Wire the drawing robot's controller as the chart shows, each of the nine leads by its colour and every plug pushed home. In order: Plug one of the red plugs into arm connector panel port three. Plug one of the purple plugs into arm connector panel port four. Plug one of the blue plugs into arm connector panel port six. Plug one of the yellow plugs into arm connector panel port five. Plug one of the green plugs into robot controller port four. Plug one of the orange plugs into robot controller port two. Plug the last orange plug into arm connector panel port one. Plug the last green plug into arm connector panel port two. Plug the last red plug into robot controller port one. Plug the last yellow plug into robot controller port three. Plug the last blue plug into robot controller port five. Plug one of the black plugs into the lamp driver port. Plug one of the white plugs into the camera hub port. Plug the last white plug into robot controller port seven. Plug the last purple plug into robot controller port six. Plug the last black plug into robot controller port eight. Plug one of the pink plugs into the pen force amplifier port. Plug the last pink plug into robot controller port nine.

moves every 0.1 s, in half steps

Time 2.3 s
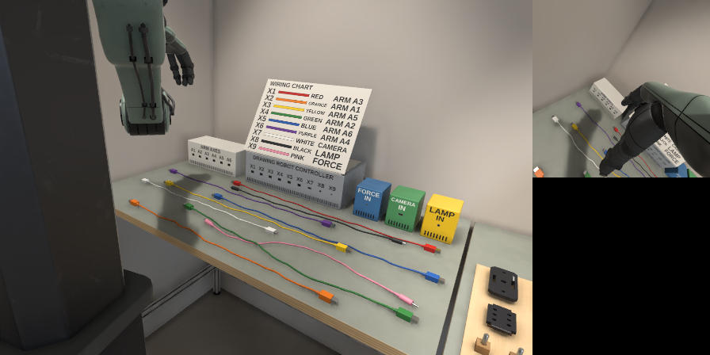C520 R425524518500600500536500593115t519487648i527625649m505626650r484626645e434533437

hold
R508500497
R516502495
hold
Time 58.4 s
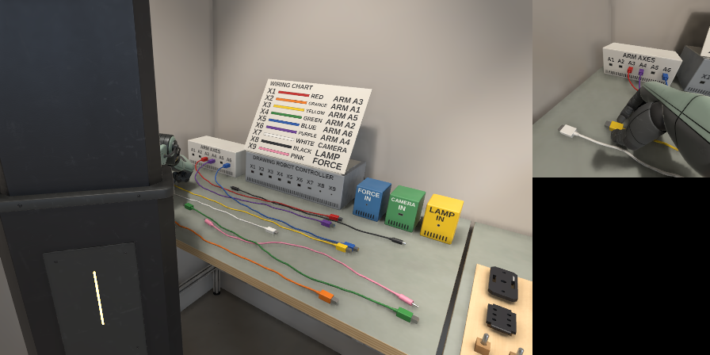C520 R414617542459587529558500581005t520538649i521573650m508552590r487549580e414581414

Rt499506499
Rt500507498i501495499m500500499r500500499
Rt500513496i502488496m500500496r500500496
Rt501517494i503482494
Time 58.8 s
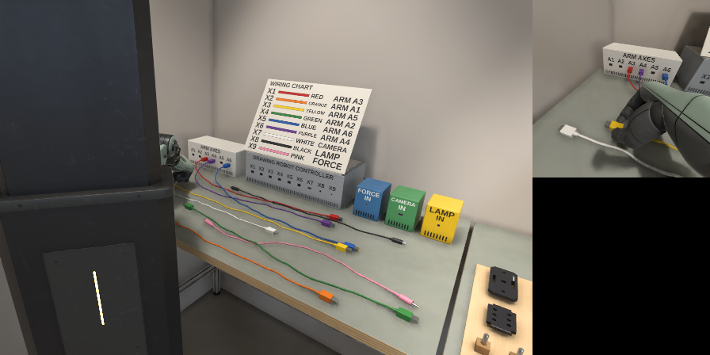C520 R414617542459587529558500581002t521541649i521572650m508552588r487549578e414581414

Rm500500496r500500496
Rt501517494i503482494m500500496r500500497
Rt500512496i502488496m500500496r500500497
Rt499507498i501492498m500500496r500501497
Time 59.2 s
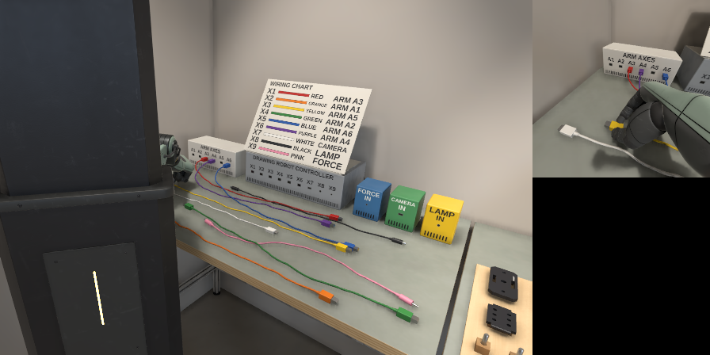C520 R414617542459587529558500581002t521541648i522572650m508553583r487549573e414581414

Rm500500496r500501497
R500494500500502500500t500509498m500500496r500501497
R500482500500506500500t500511497i502489497m500500497r500501497
R500464500500514500500t501508498i501492498m500501497
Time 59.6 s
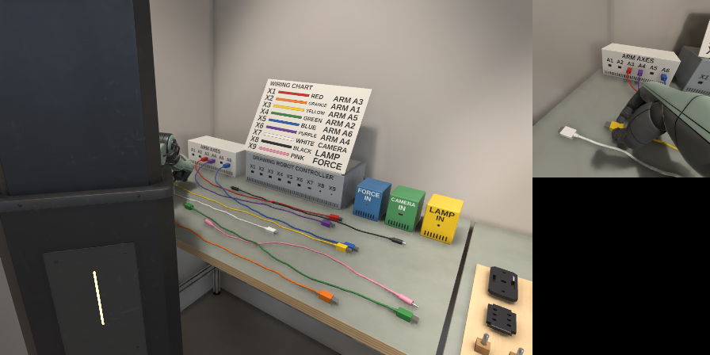C520 R414615542460587530560500580002t520541649i521572650m508553578r487550569e414581414

R498450499500524500500r500501498
R500444500498534499500t501510497i501490496r500501499
R506448505498544499500t501512497i502488496
R516458512500552500500t501514496i502487496
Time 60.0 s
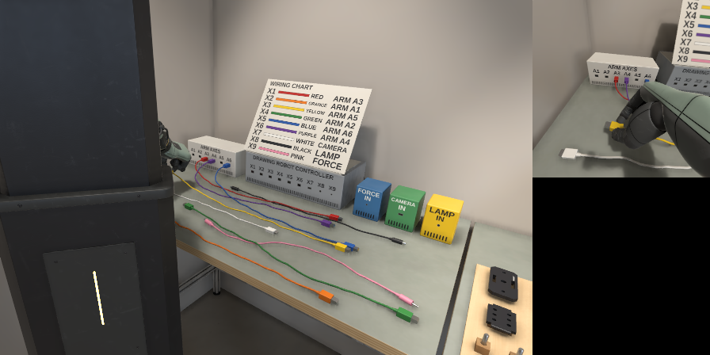C520 R415604543469587538579501562003t520541649i521572650m508554576r487551568e415582417

R529472519500556500500t502515495i502485495
R539484524498556499500t502517494i503483494
R546494529498556499500
R550498534498556499500i503482494
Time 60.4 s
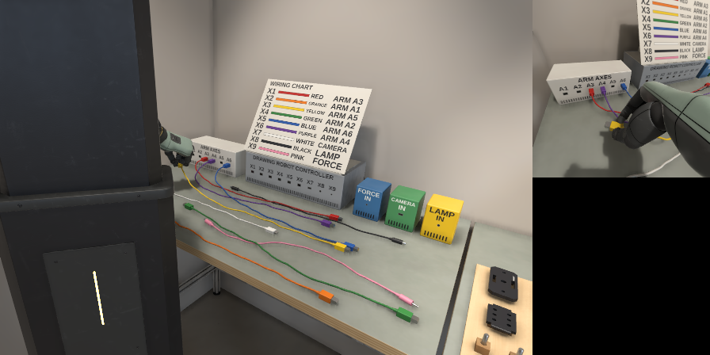C520 R424600548488587548597501524002t520542648i521572650m508554576r487551568e414582430

R552500535498556499500t503517495
R552502535498556499500
R552502535499556497500
R549504537497556496500
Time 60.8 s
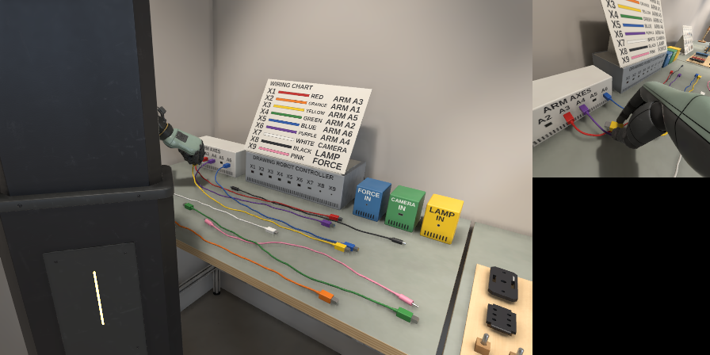C520 R437600556509587549598500481002t520541649i521571650m508554576r487551568e412579449

R547508541498556499500
R543514544498552499500
R537520543498542499500
R530520539498530499500
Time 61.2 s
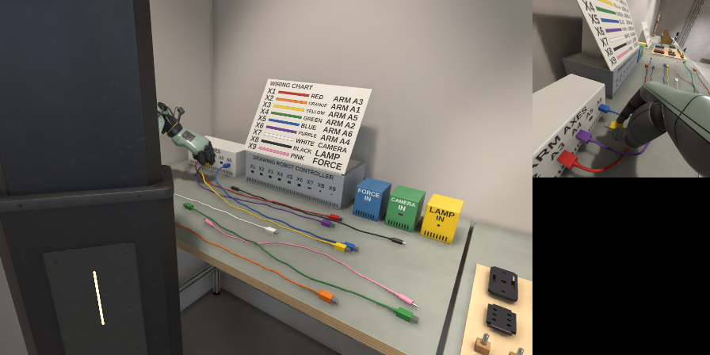C520 R447603565527587541584499446002t520541649i521572650m508554576r487551568e411570470

R523518531500520500500
R514512520500510500500
hold
Rt502515496i502485495
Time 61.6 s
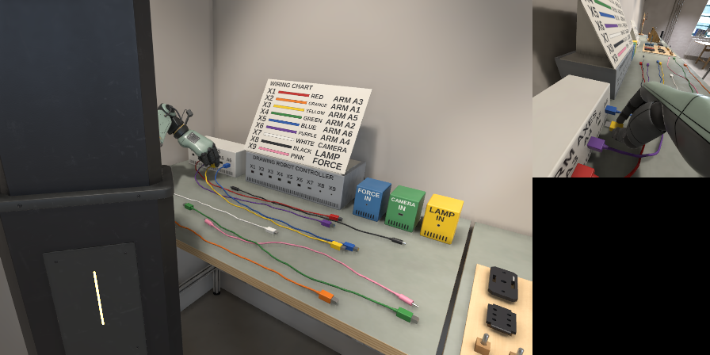C520 R451606569531587537578499438002t520541649i521572650m508554576r487551568e412565478

Rt502509498i501491497r500501499
R500500500t502507498i501492498
hold
hold
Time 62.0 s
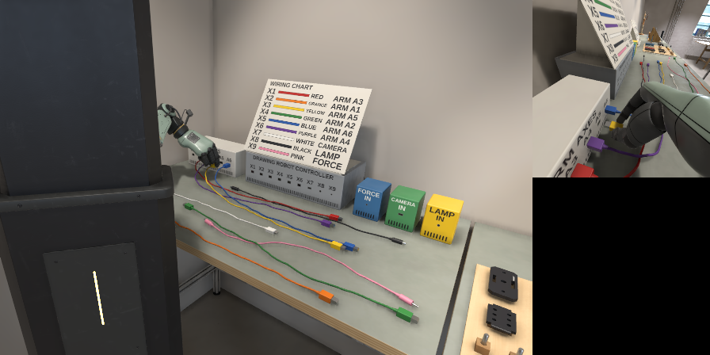C520 R451606569531587538578499438003t520541649i521572650m508554576r487552567e412566478

Ri501492497
hold
hold
hold
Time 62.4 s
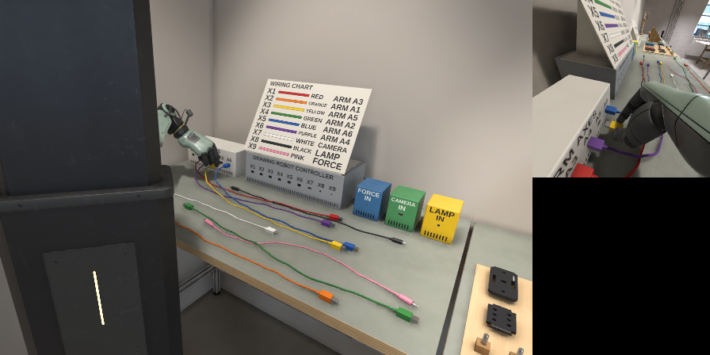C520 R451606569531587538578499438003t521540649i521572650m508554576r487552567e412566478

hold
hold
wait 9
R502500505498500504500
R505500509496500504500
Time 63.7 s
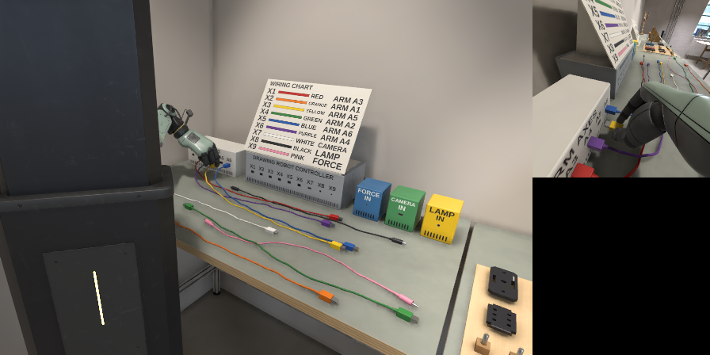C520 R451606570530588537578499438003t521540649i521572650m508554576r487552567e412565479

R508498511493500505500
R508498511495500506500
R505498509i501493498r500499501
R504500506t501507498
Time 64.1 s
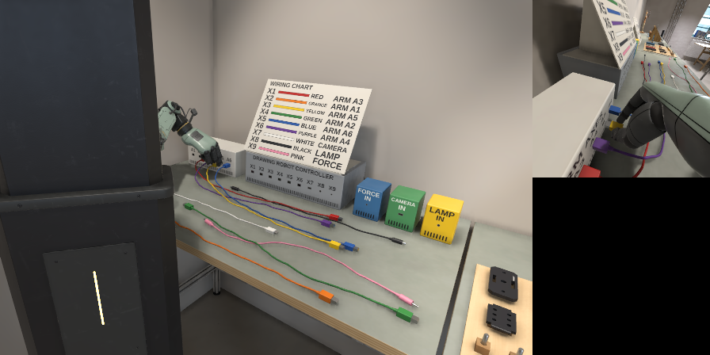C520 R452606572527590534578500438003t521540649i521572650m508554576r487552567e413563483

R504500506
R504500506m500500501
R503500504
R503500504500502500500
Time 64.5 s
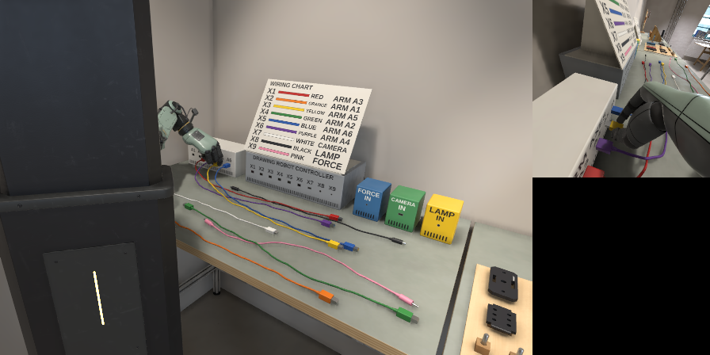C520 R453606573527590534578500438003t521540649i521572650m508554577r487551568e413562484

hold
hold
Rt501508498i501492498
Rt502510497i502490497m500500499
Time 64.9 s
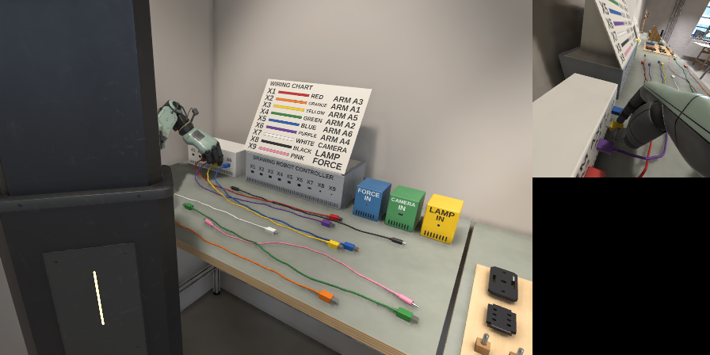C520 R453606573527590534578500437003t520541649i521572650m508554577r487551568e413562484

Rt502511497i502488497
Rt502513497i502487496
Rt503517495i503482494
R501500503t504527490i505473489m500500501
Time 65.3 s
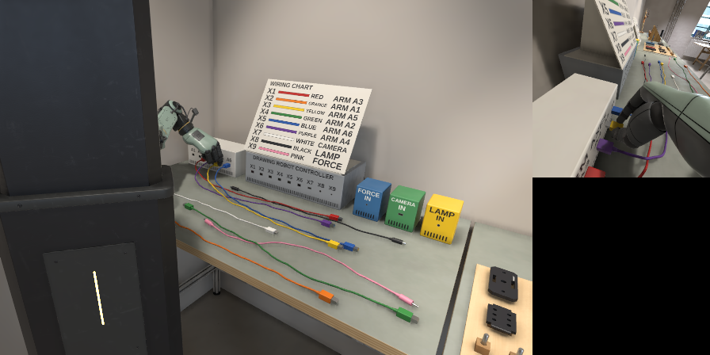C520 R453606573527590534578500437002t520541649i522572650m508554576r487551568e413562484

R501500503500502500500t504530487i505470486
Rt505531487i506469486
R502502505500502500500m500501500
R503502508500504500500t505530488
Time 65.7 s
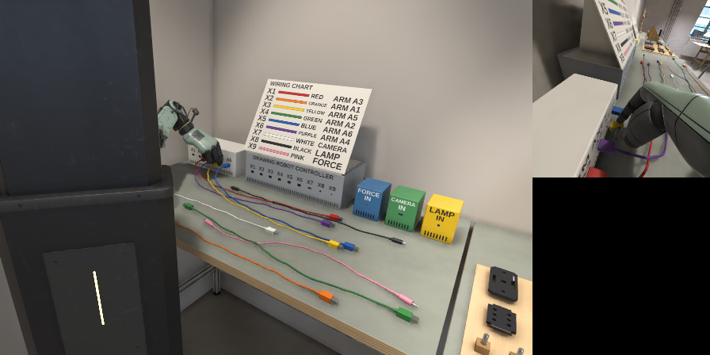C520 R453606573528590533577500436001t520542648i521571650m508554576r487551568e413561485

R504500511500506500500
R506502514500508500500
R505504516500510500500
R505502516500510500500
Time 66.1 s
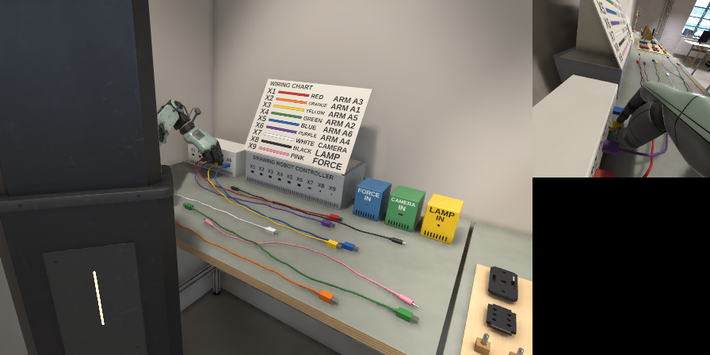C520 R454606575530590531572500431001t519543648i521572650m508554576r487551568e413557489

R507502517500508500500
R508504520500506500500
R507504521500506500500
R504504520502506501500
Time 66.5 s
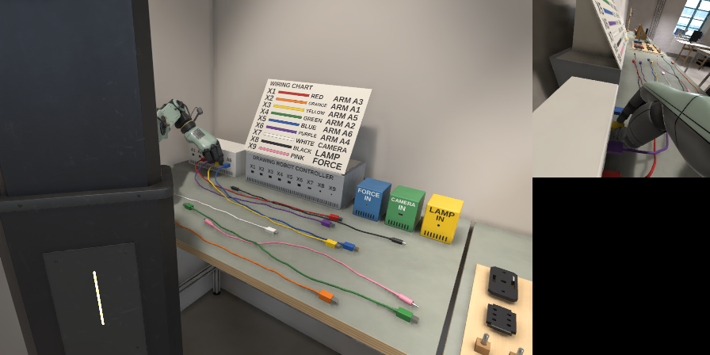C520 R454606576532590529568499426001t517544648i521573650m508554576r487551568e414553494

R504504520502504501500t505530487m500500499
hold
R505506518
hold
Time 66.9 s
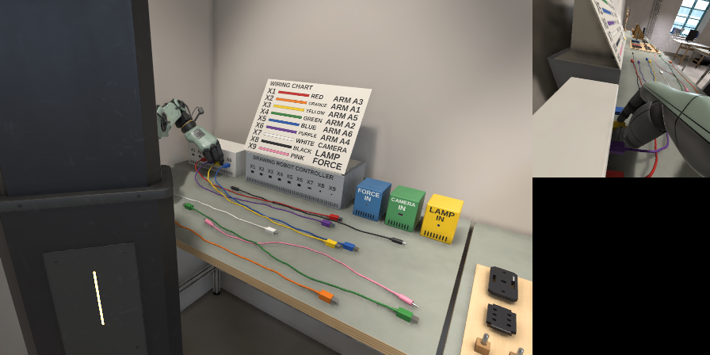C520 R455606577533590528566499425000t515546647i521574651m508554575r487551568e414551496

hold
R499504506502500501500t506521492i505474490
R498502499t502507498i501491498
R498502499499500502500t499500500i499500500
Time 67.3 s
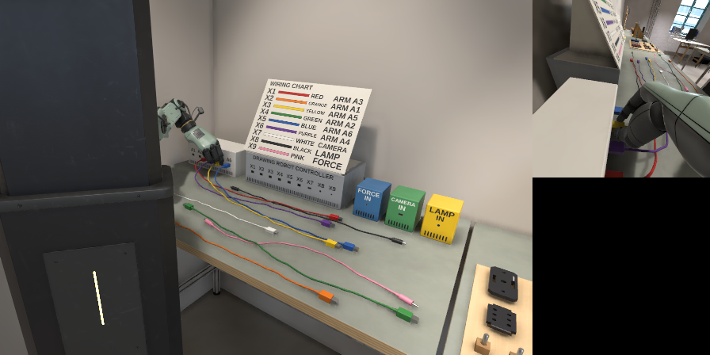C520 R454606576533590528566500425001t516545648i521575651m508554575r487551568e414552495

Rt499500500i499501500
R497502501t500500499
Rt500500499i500500499
Rt500497499i500502499
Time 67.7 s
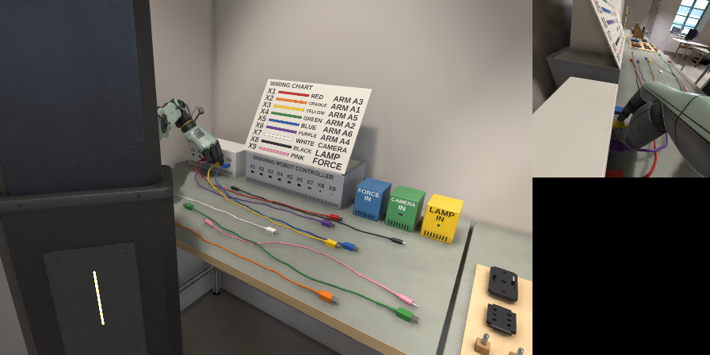C520 R454606577532590528566500425003t515544647i521578651m508554575r487551568e414552496

Rt501492500i499504499m500498503r500499503
Rt502492501m500499505r500498507
R499496497502498501500t504492502i500501500m500499509r500497508
R496488496504496500500t503492503i500498500m500500508r500499507
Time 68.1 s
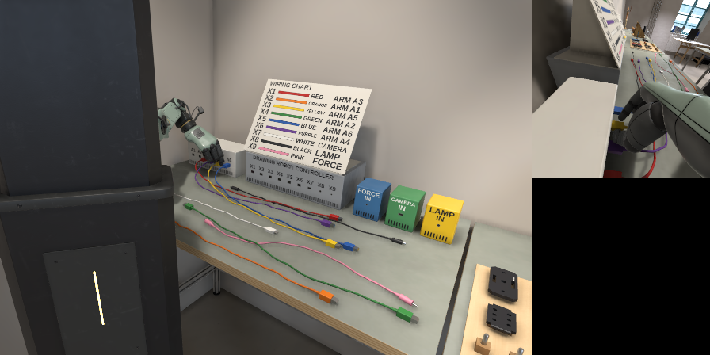C520 R454605576532590529567501425010t519538647i520581650m508552583r487548575e414553495

R494478490507494499500t502492502i500497500r500500505
R490470484511490501500t501494502i500497500m500500503r500500503
R488468479513488500500t500499500m500500503
R488466474518486500500t500502500
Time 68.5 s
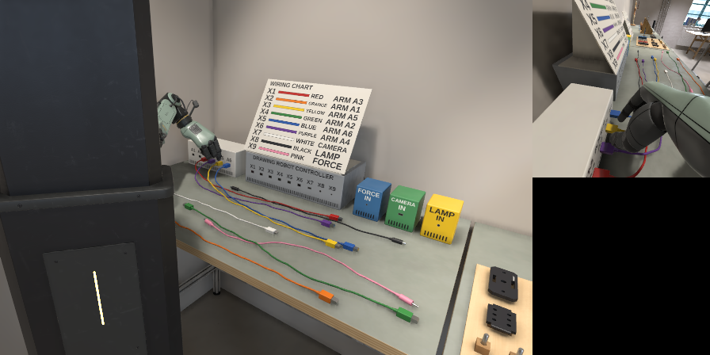C520 R451599573528587540573507432014t520532649i520578650m508552588r487548579e413561486

R486466469520484501500m500500502
R485468468520482501500
R480468463520482501500
R474468454520482501500
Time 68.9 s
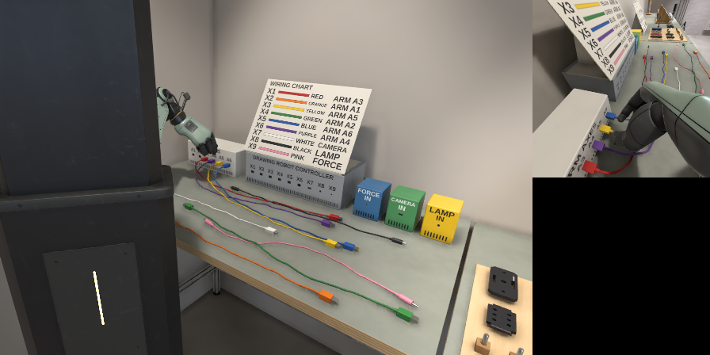C520 R447591566521580556581518444012t520534649i520578650m508552589r487548579e412570470

R470468447520484501500
R468470447518486500500
R468474451513490500500
R475480461507494499500
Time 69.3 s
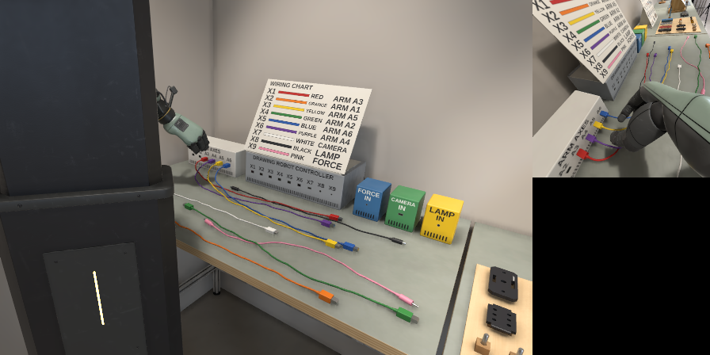C520 R440584555515573567586524455012t520534649i520578650m508552589r487548579e412577454

R480488472
R489496486
R497500496
hold
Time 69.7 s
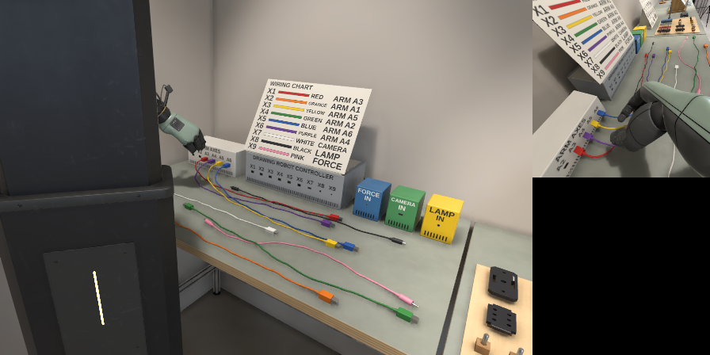C520 R438583552514573567586524455012t520534649i520578650m508552589r487548579e411578450

hold
hold
B500500495
B500500487
B500500479
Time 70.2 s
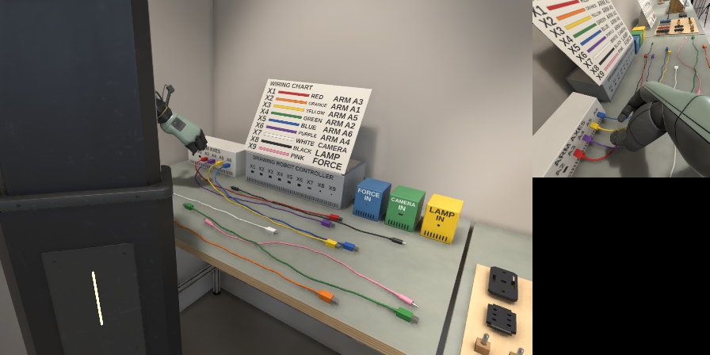C520 R440583552516573567585524454012t520534649i520578650m508552589r487548579e412578451

R502500501 B500500471
B500500463
R503500499 B500500456
B500500451
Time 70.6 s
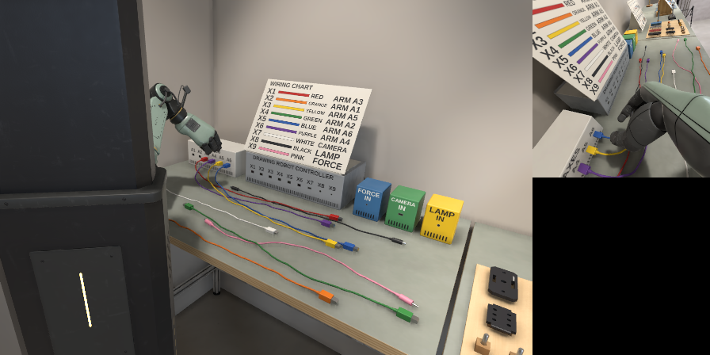C520 R457583549523573564580524445012t520534649i520578650m508552589r487548579e417578451

B500500446
B500500441
B500500438
B501500436
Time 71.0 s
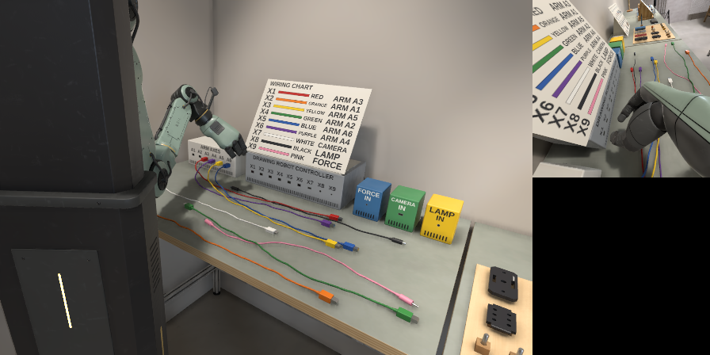C520 R482583540534573559569524431012t520534649i520578650m508552589r487548579e426578451

B501500435
B500500435
B500500436
R501498498 B500500439
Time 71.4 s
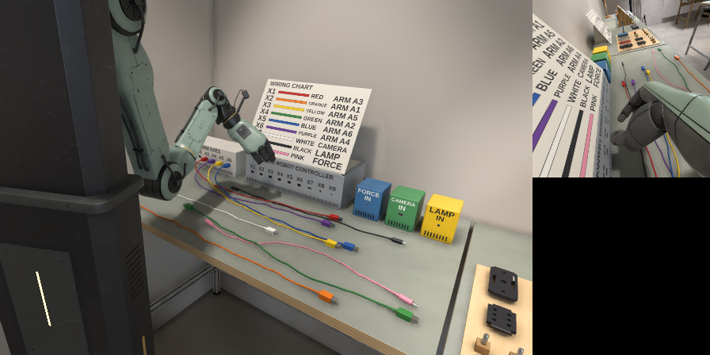C520 R508583525545573551554524419012t520534649i520578650m508552589r487548579e435578449

B500500442
B500500447
B500500452
B500500458
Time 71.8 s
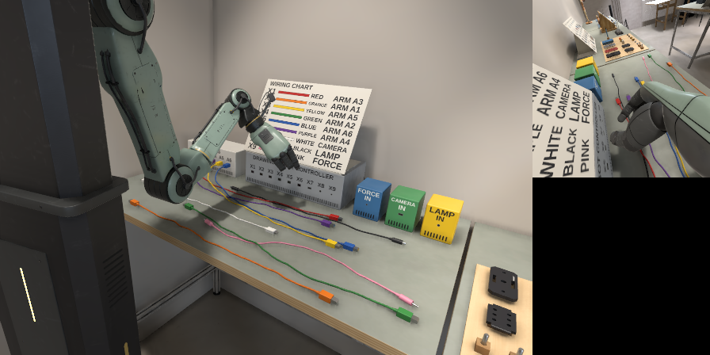C520 R527583509553573543539524411012t520534649i520578650m508552589r487548579e442578446

R497500501 B500500464
B500500472
B501500480
B501500488
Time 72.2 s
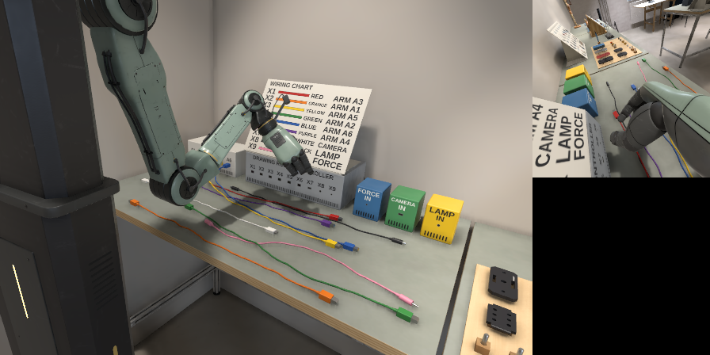C520 R536583499557573538531524408012t520534649i520578650m508552589r487548579e446578444

R498500504
R499500502 B498500495
B496500488
B494500480
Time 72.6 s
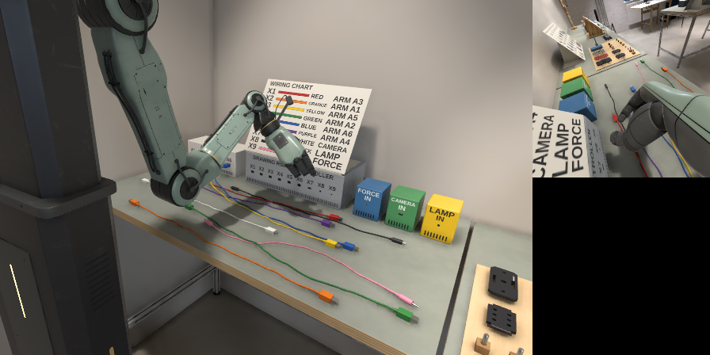C520 R538583496558573537529524407012t520534649i520578650m508552589r487548579e447578443

B492500473
R501500498 B490500466
B489501459
B487501453
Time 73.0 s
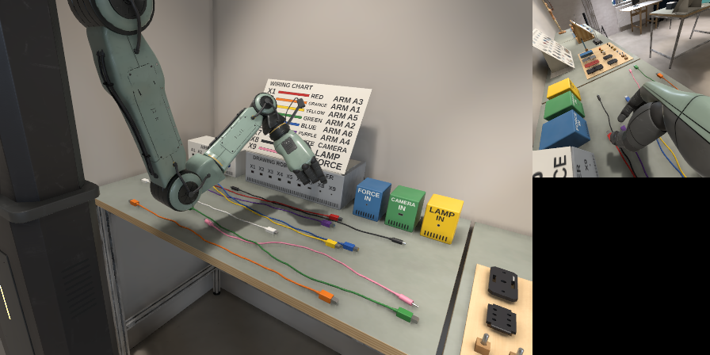C520 R545583479561573530519524405012t520534649i520578650m508552589r487548579e449578437

R501498498 B485501449
B484501445
B483501440
B482501437
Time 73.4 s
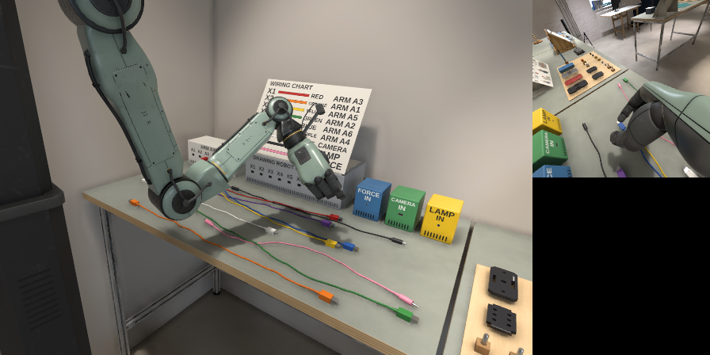C520 R552583450566573519502524403012t520534649i520578650m508552589r487548579e450578425

B482501436
B482501435
B482501435
B482501435
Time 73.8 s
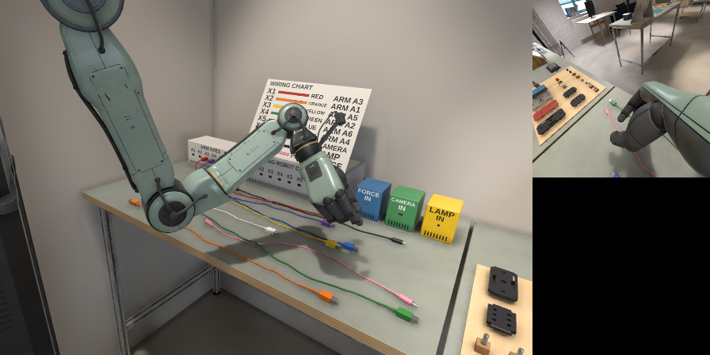C520 R555583416568573506483524405012t520534649i520578650m508552589r487548579e449578412

R498500499 B482501437
B483501440
R500500500 B484501444
B486501448
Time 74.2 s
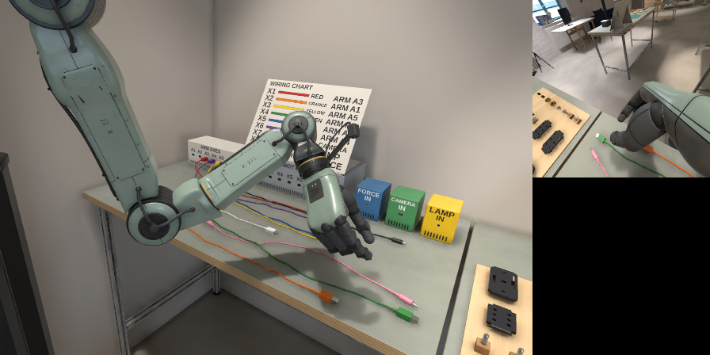C520 R550583384568573493465524409012t520534649i520578650m508552589r487548579e446578400

B487501454
R501500503 B489501460
B490501466
B492501473
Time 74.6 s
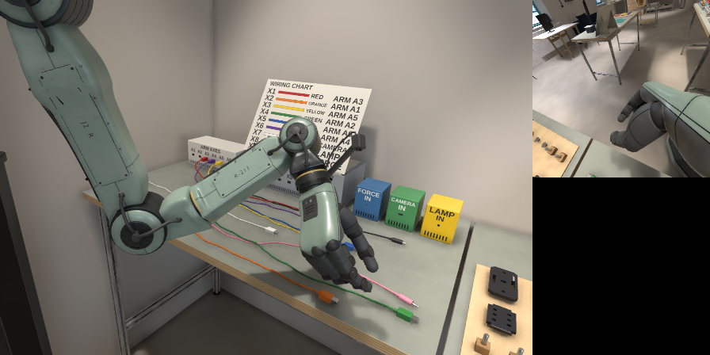C520 R544583364567573484454524415012t520534649i520578650m508552589r487548579e443578392

B494501480
B497501487
R501500503
hold
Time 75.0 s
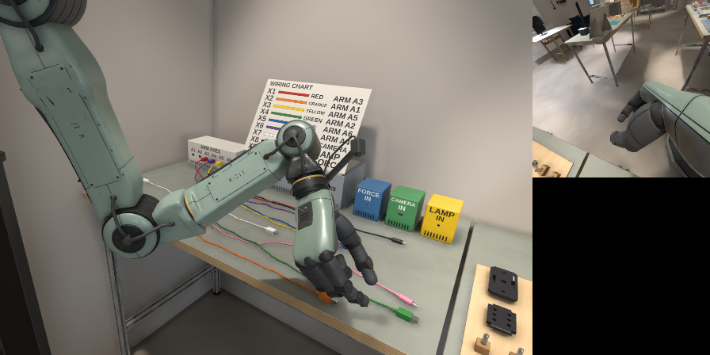C520 R541583357566573482450524417012t520534649i520578650m508552589r487548579e442578390

hold
hold
R500500500
hold
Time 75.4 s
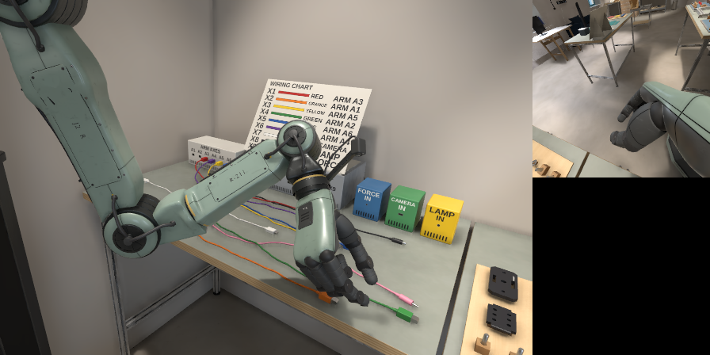C520 R541583357566573482450524417012t520534649i520578650m508552589r487548579e442578390

hold
R500504500
R500518500e500518500
R498534499e500536500
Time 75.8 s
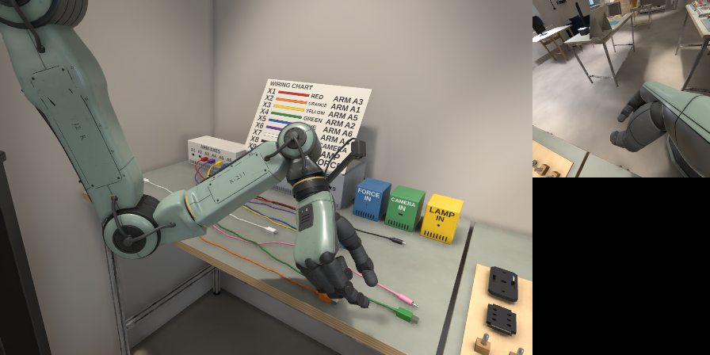C520 R542585357566573482450524417012t520534649i520578650m508552589r487548579e442579390

R500542500e500544500
R502538501e502540501
R500526500e502528501
hold
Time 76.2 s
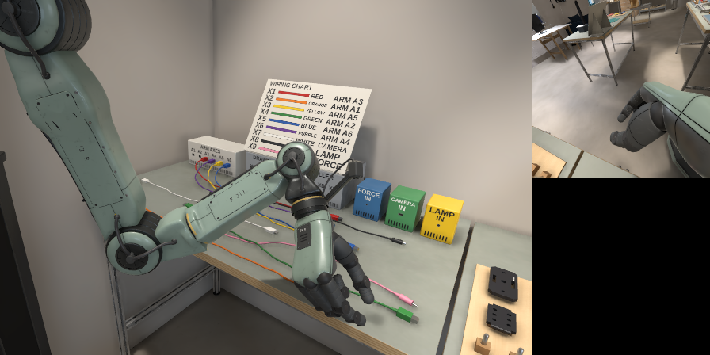C520 R542593357566573481450524417012t520534649i520578650m508552589r487548579e442588390

hold
hold
hold
hold
R500500518t500499500i500502500
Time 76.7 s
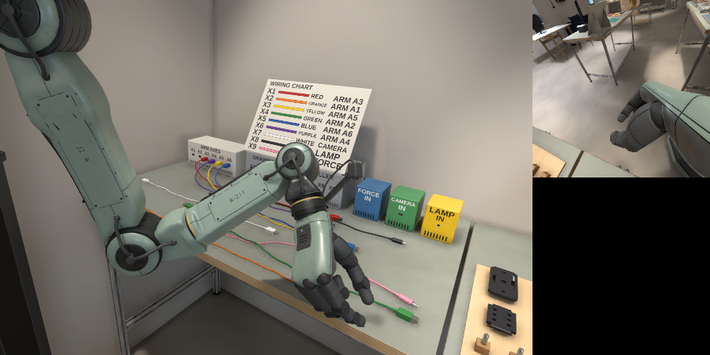C520 R542593357566573481450524417012t520534649i520578650m508552589r487548579e442588390

R500500536500498500500t500498500i500503500
R499500557498494499500
R499500575498486499500
R498500590498476499500
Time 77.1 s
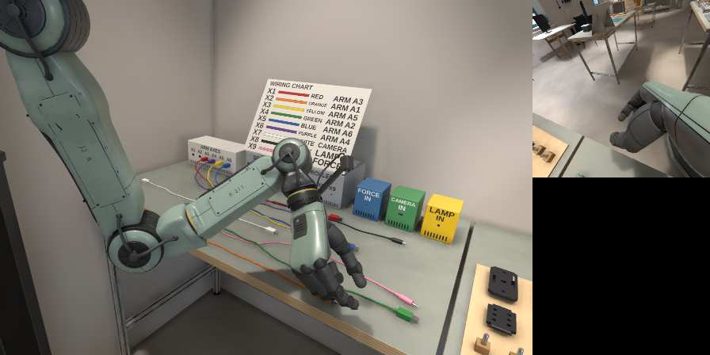C520 R541593370567572484455523414015t520532649i521581650m508552589r487548579e440588393

R497500601496466500500t500499500
R496502603494456499500
R497502601493448496500
R498500599493446496500
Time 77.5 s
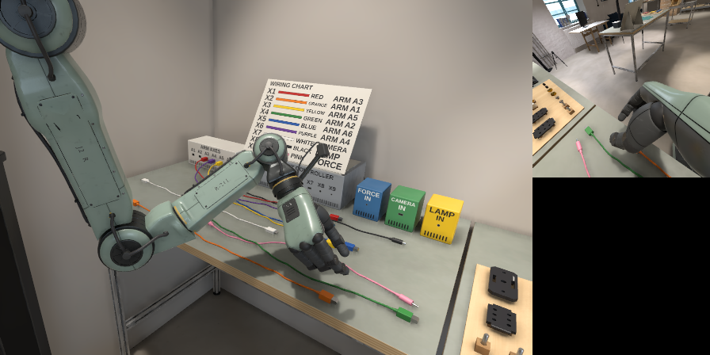C520 R541593393570572502484519403016t520531649i521581650m508552589r487548579e432590395

R498500599495444497500
R492500598495444497500
R484500597493446496500
R472500593493446496500
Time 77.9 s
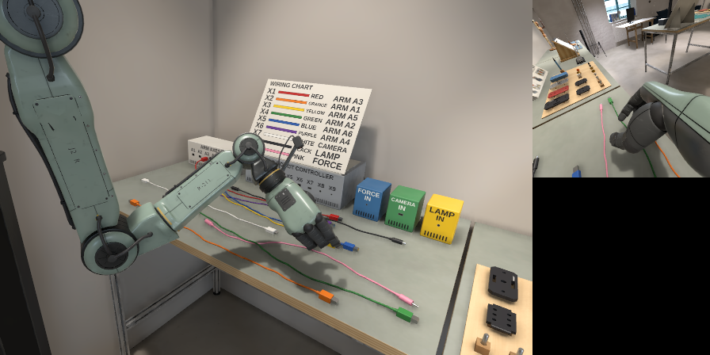C520 R539593416565571526524513404016t520531649i521581650m508552589r487548579e424591394

R461500588495444497500
R451500585495444497500
R443500584493444496500
R441498583493444496500
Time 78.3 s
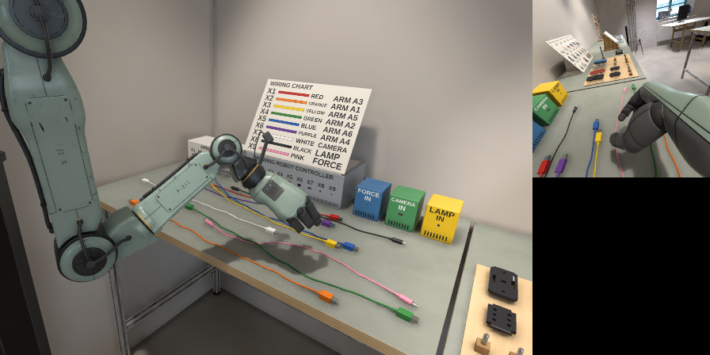C520 R528593436551573546561506421016t520531649i521581650m508552589r487548579e415592388

R443498584495446497500
R445500584495446497500
R442500585494444499500
R442498585494444499500
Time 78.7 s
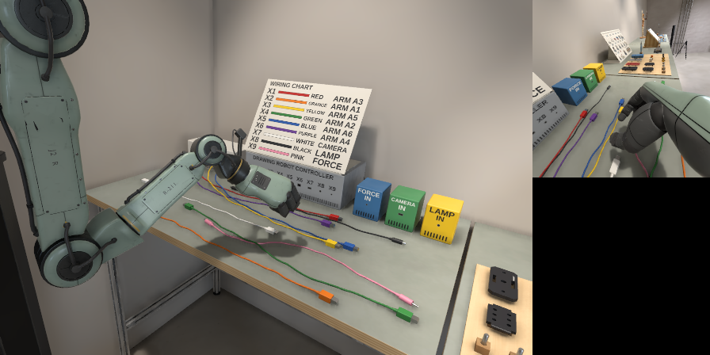C520 R514593456531575558588501452016t520531649i521581650m508552589r487548579e410591384

R444498586495444497500
R443500584495444497500
R439500579494444499500
R432502567494446499500
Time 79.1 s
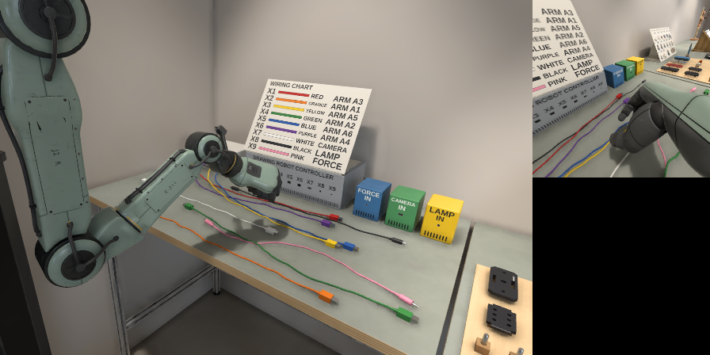C520 R500593474507579562600498492016t520531649i521581650m508552589r487548579e411592385

R423506553495446497500
R412510539495444497500
R406512527492444498500
R402516523492446498500
